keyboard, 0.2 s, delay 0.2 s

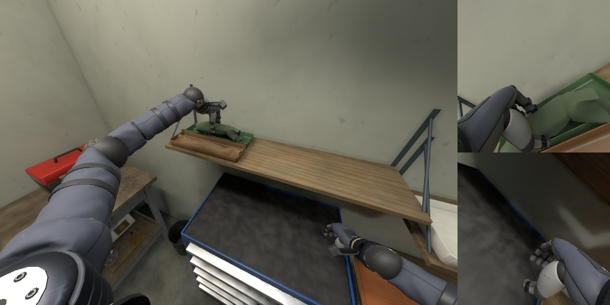R 395 620 294, 2 99 15, 14 -15 98, 38, tips 15 21 124, 21 73 126, 4 73 125, -12 73 121, -27 75 109. L -59 310 687, 8 97 23, -33 24 -91, 39, tips 19 -2 124, 21 -57 127, 7 -55 128, -12 -54 122, -28 -88 110. Base. Head 26 34. Camera 1668, 0 57 82, 100 0 0

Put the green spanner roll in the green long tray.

R> x1 L> d1 f9 w15 e1 x15
